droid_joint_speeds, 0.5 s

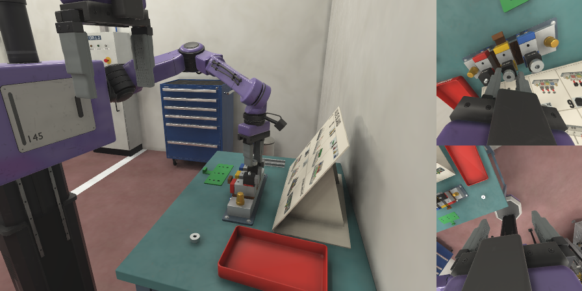R joints 145 23 60 83 99 117 -171, 478 -105 424, 0 0 -100, 0 -100 0, 94. L joints 125 61 42 99 -51 -85 -149, 507 360 130, 0 0 -100, 38 93 0, 34. Torso joints 798. Base. Camera 773 -366 468, -44 82 -35, 88 47 -2

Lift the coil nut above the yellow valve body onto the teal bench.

[0.00, 0.00, 0.00, 0.00, 0.00, 0.00, 0.00, 0.00, 0.00, 0.00, 0.00, 0.00, 0.00, 0.00, 0.00, 0.80, 0.000, 0.000, 0.000, 0.000]
